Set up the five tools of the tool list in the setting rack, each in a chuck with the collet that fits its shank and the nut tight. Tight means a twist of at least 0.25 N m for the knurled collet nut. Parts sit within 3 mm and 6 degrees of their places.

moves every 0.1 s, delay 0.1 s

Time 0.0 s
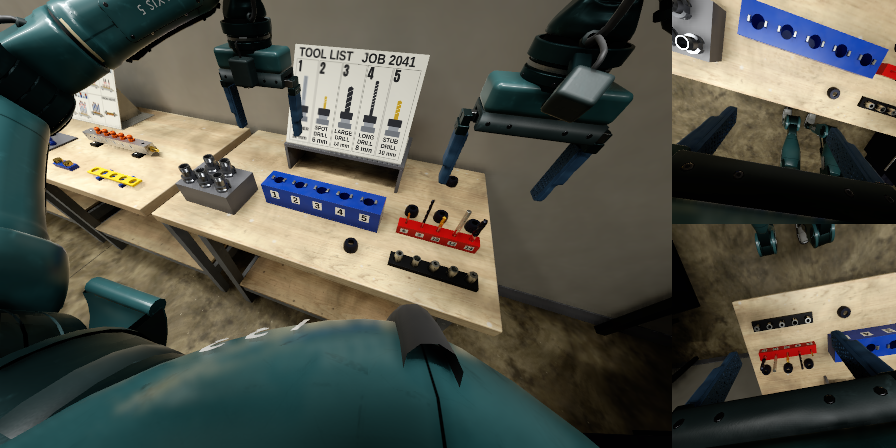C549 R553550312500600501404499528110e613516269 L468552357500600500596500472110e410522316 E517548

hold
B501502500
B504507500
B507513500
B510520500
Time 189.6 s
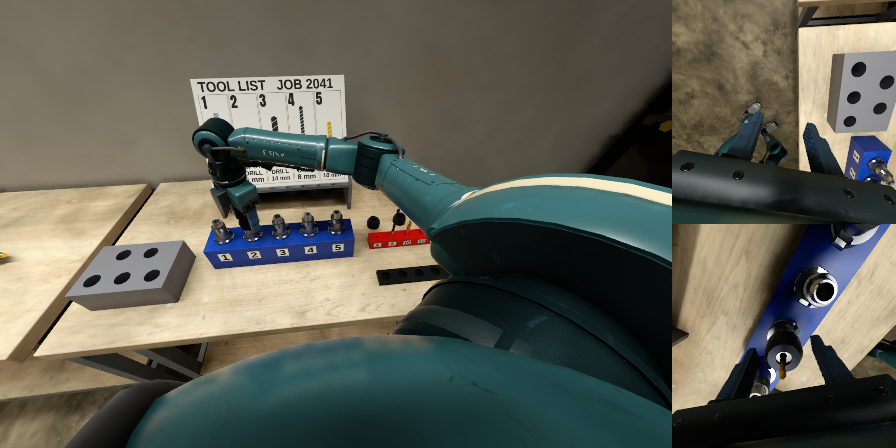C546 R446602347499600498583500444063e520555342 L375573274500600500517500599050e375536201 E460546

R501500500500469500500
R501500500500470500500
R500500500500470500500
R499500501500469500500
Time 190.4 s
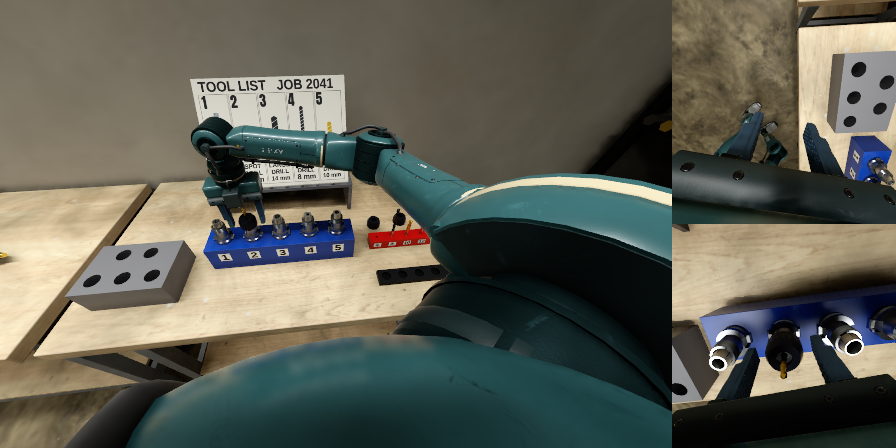C546 R446602349501600498595499532063e519553343 L375573274500600500517500599050e375536201 E460546

R500500500500469500500
R501500500500469500500
R501500500500469500500
R500500500500469500500
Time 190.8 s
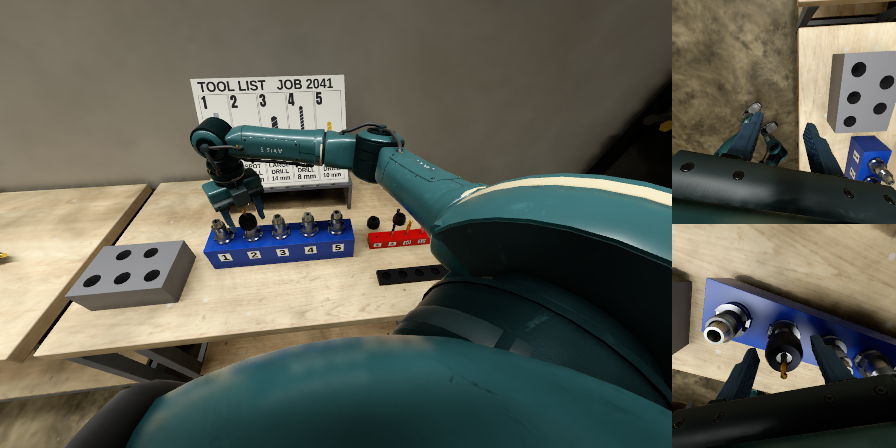C546 R446602350502600499570499571063e519552343 L375573274500600500517500599050e375536201 E460546

R500500500500469500500
R500500500500470500500
R500500500500469500500
R500500500500469500500
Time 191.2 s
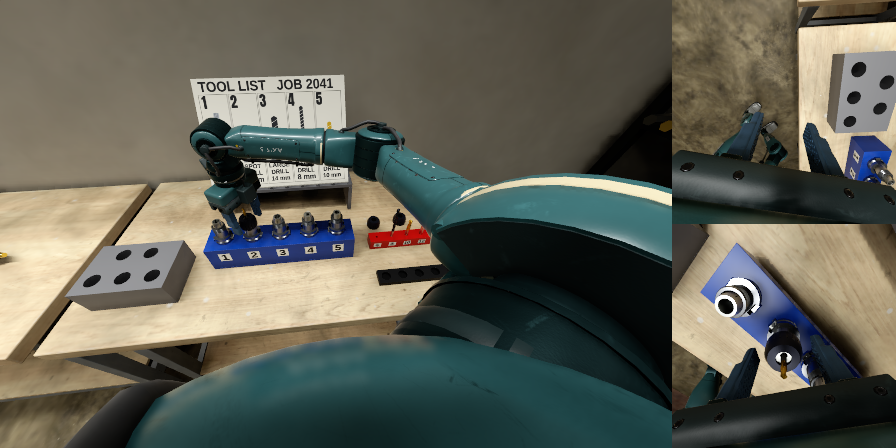C546 R445602350502600500531499595063e519551343 L375573274500600500517500599050e375536201 E460546

R500500500500469500500
R500500500500469500500
R500500500499469500500
R500500500499469500500
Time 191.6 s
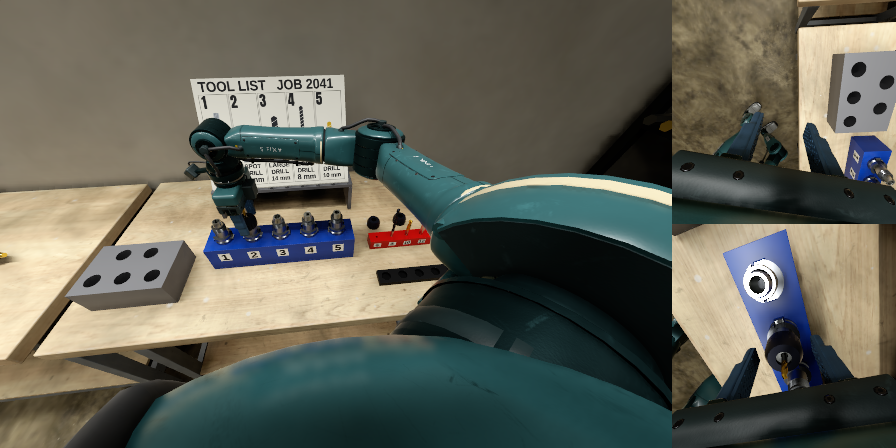C546 R445602350502600501490499600063e519550343 L375573274500600500517500599050e375536201 E460546

R500500500500474500500
R500500500500486500500
hold
hold
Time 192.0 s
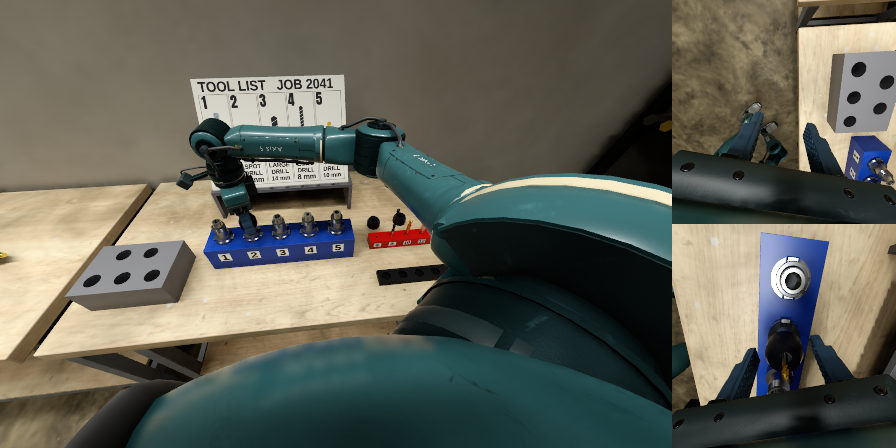C546 R444602350502600501456500590063e519550343 L375573274500600500517500599050e375536201 E460546

hold
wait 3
R500500500500500500496
hold
R500500500500500500496
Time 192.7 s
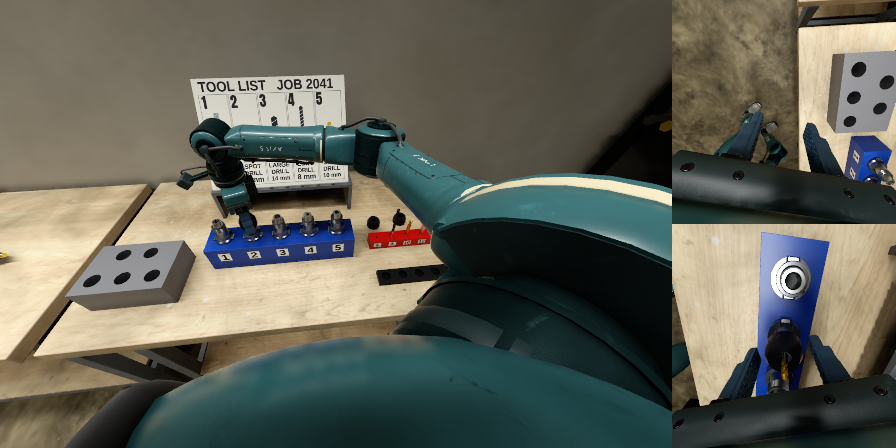C546 R444602350502600501456500590059e519550343 L375573274500600500517500599050e375536201 E460546

hold
R500500500500500500496
hold
R500500500500500500496
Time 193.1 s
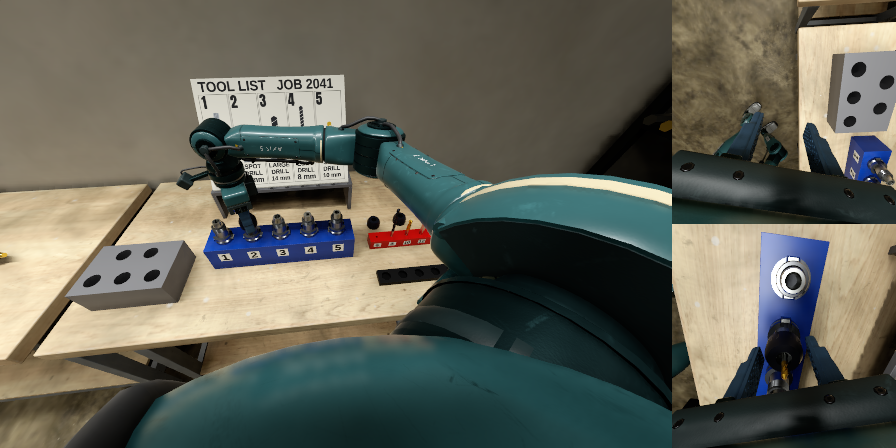C546 R444602350502600501456500590052e519550343 L375573274500600500517500599050e375536201 E460546

hold
R500500500500500500496
hold
R500500500500500500496
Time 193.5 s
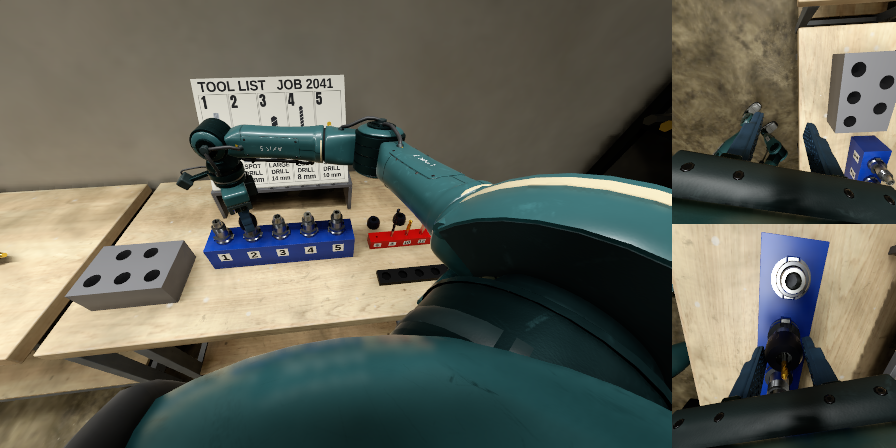C546 R444602350502600501456500590044e519550343 L375573274500600500517500599050e375536201 E460546

hold
R500500500500500500496
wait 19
R500500500500506500500
R500500500500521500500
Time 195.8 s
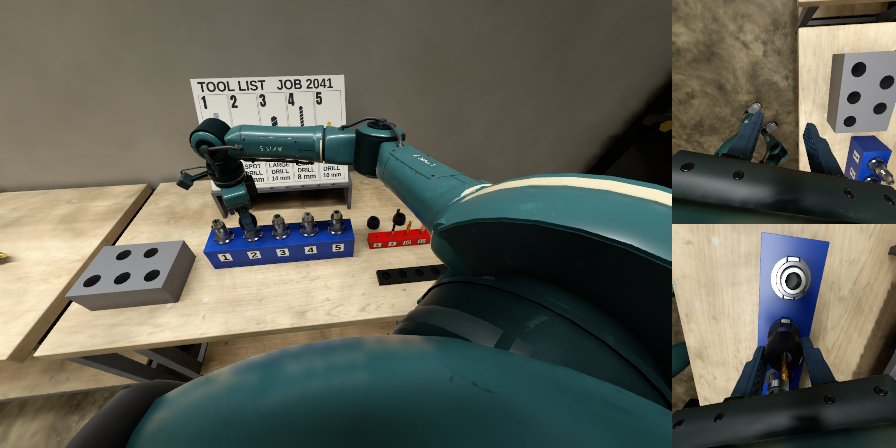C546 R444602350502600501457500590041e519550343 L375573274500600500517500599050e375536201 E460546

R500500500500534500500
R500500500500540500500
R500500500500540500500
R500500500500540500500
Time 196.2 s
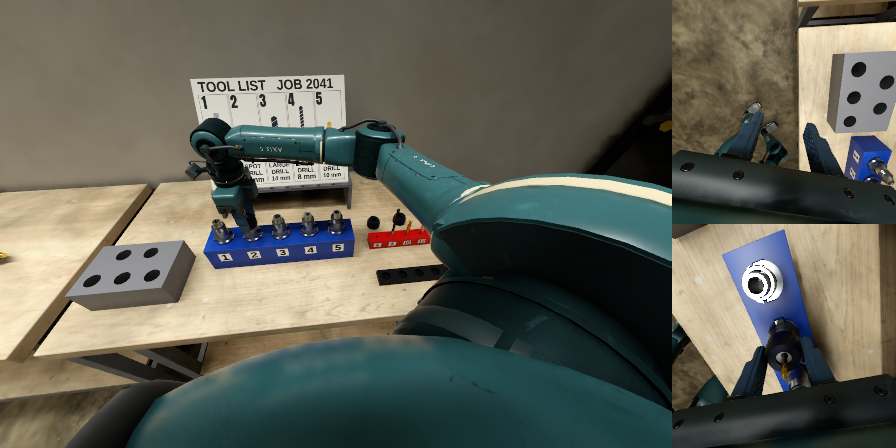C546 R445602350502600500513500599041e519551343 L375573274500600500517500599050e375536201 E460546

R500500500500540500500
R500500500500540500500
R500500500500540500500
R500500500500540500500
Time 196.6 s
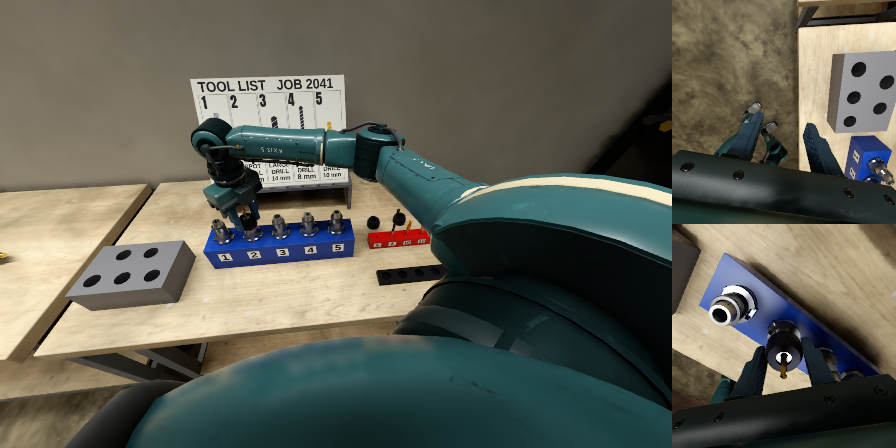C546 R446602350502600499567500575041e519552343 L375573274500600500517500599050e375536201 E460546

R500500500500540500500
R500500500500540500500
R500500500500540500500
R500500500500540500500
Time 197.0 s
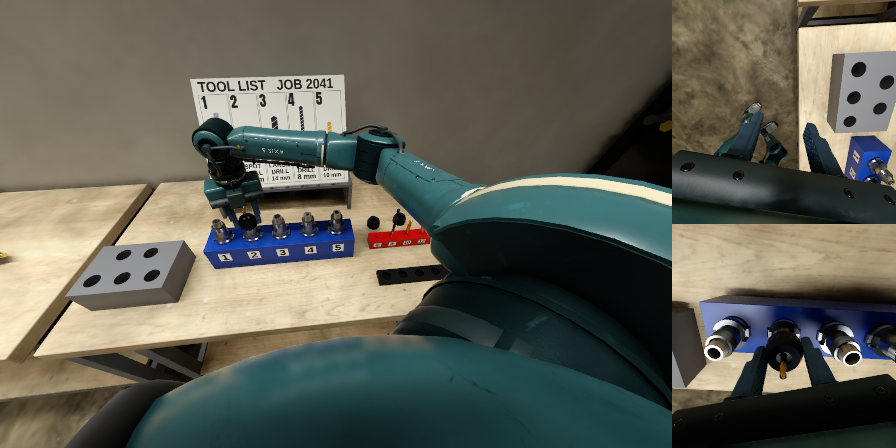C546 R446602349501600498595500531041e520553343 L375573274500600500517500599050e375536201 E460546

R500500500500540500500
R500500500500540500500
R500500500500540500500
R500500500500540499500
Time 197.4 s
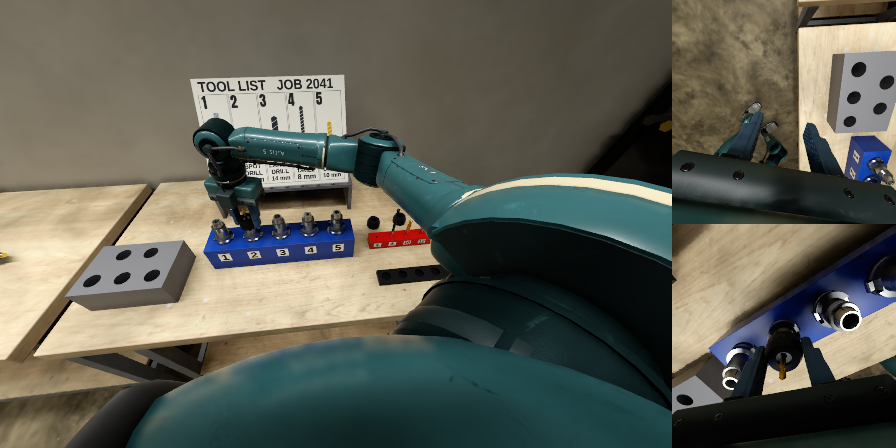C546 R446602348499600498594500465041e520555342 L375574274500600500517500599050e375536201 E460546

R500500500500540499500
R500500500500540500500
R500500500500540500500
R500500500500534500500
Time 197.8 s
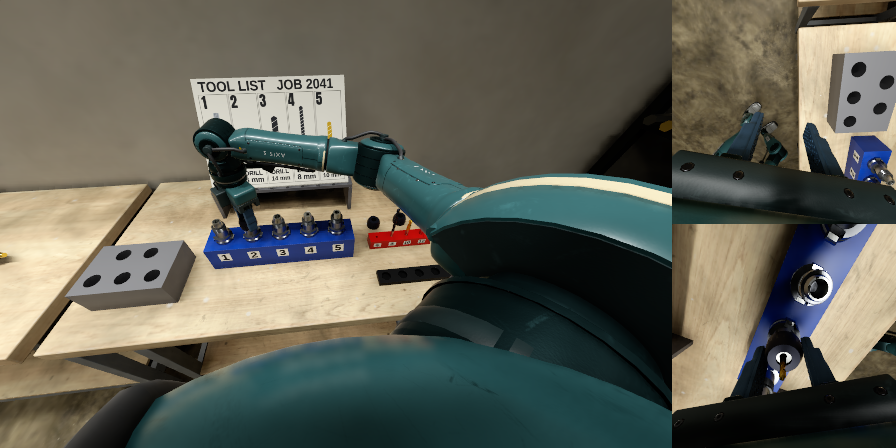C546 R446602347498600499558500419041e520556342 L375574274500600500517500599050e375536201 E460546

R500500500500519500500
hold
hold
R500500500500500500522
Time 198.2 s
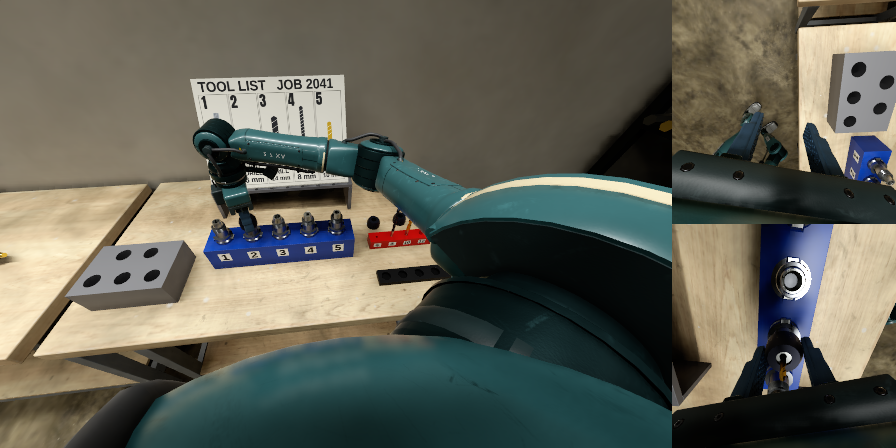C546 R446602347498600499544500410041e520557342 L375573274500600500517500599050e375536201 E460546

hold
hold
hold
hold
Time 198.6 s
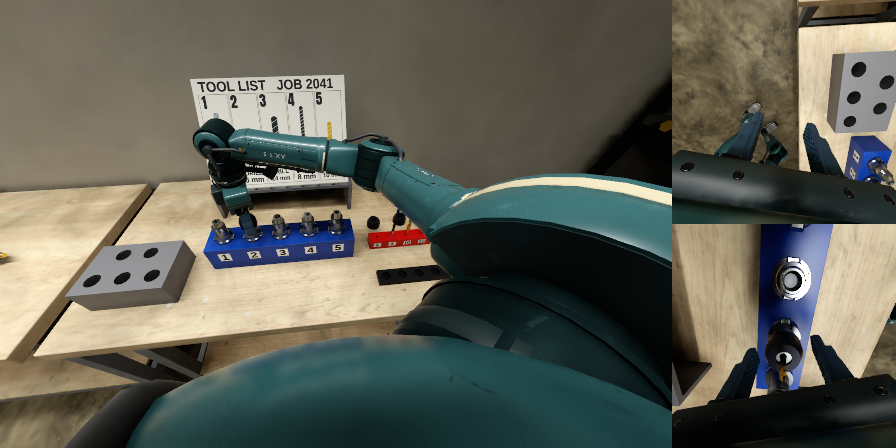C546 R446602347498600499544500410063e520557342 L375573274500600500517500599050e375536201 E460546

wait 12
R500500500500495500500
R500500500500483500500
R500500500500473500500
R500500500500470500500
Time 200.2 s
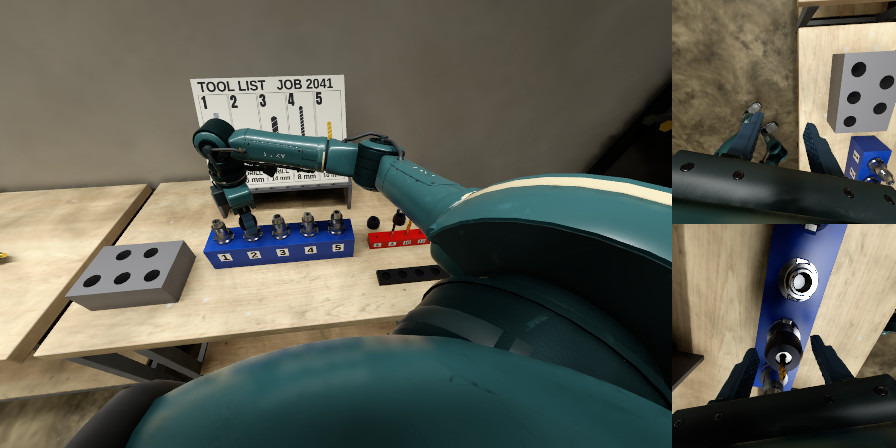C546 R446602347498600499563500422063e520556342 L375573274500600500517500599050e375536201 E460546

R500500500500469500500
R500500501500469500500
R500500501500469500500
R501500500500470500500
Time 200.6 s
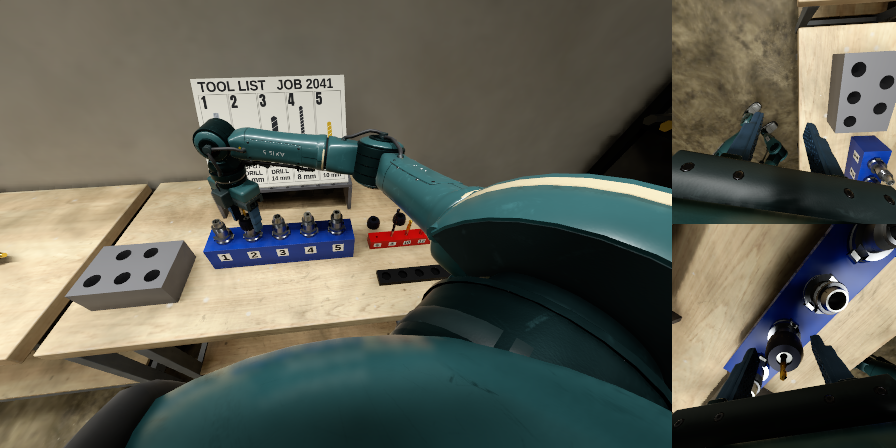C546 R446602348499600498591500458063e520555342 L375573274500600500517500599050e375536201 E460546

R501500499500469500500
R500500500500469500500
R500500500500469500500
R500500500500469500500
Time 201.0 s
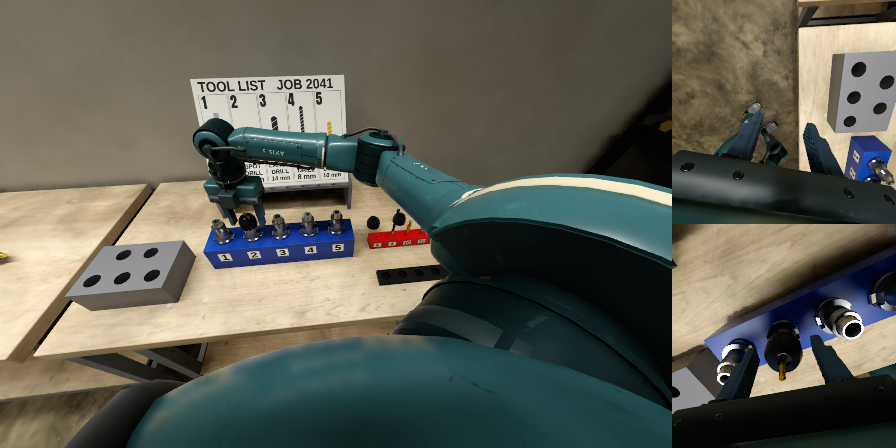C546 R446602349500600498600500503063e520554343 L375573274500600500517500599050e375536201 E460546

R500500500500469500500
R500500500500469500500
R499500499500469500500
R500500500500469500500
